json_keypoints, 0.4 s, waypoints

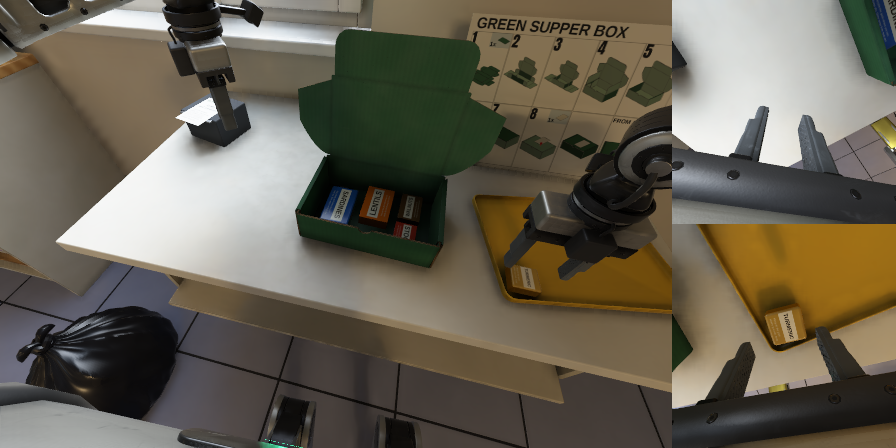R 380 -253 67, 0 0 -100, -12 -99 0, 67. L 520 273 181, 0 0 -100, -80 -60 0, 34. Base. Camera 115 13 428, 63 11 -77, 17 -99 0
{"right": {"points": [380.4, -252.8, 187.4, 385.6, -210.0, 67.3, 375.1, -296.1, 67.5]}, "left": {"points": [520.0, 272.9, 300.9, 498.2, 257.1, 180.9, 540.9, 289.4, 180.9]}, "base": [0.0, 0.0, 0.000]}

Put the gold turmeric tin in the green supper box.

{"right": {"points": [381.3, -254.3, 147.0, 385.9, -211.0, 27.0, 376.9, -297.2, 26.9]}, "left": {"points": [520.1, 272.8, 300.9, 498.3, 257.0, 181.0, 541.0, 289.4, 180.9]}, "base": [0.0, -0.1, 0.000]}
